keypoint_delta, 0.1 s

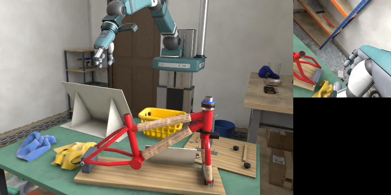R -156 97 799, -1 100 8, -40 6 -91, 29, tips 16 17 107, 16 77 108, 6 44 74. Base. Camera 1234, 0 26 97, 100 -2 0

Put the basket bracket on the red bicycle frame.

R518513507534493511522503508t499500500i500500500m500500500 B500500500
